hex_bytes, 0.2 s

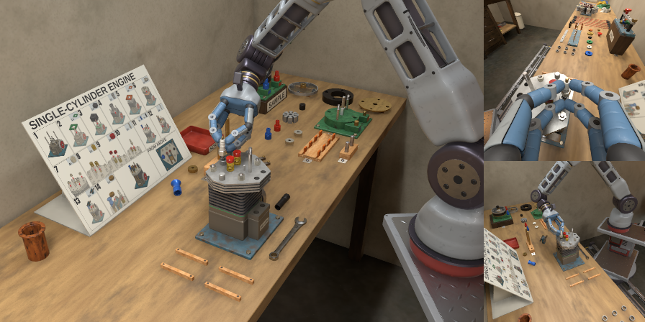R -34 542 978, -28 53 -80, -96 -9 28, 5, tips 18 -6 146, 18 15 146, -18 6 147, -18 -5 147. Base. Camera 761, 0 52 86, 100 0 0

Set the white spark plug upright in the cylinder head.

800800800800800800FF28007F380080080D80780080D8078007F3807800800800
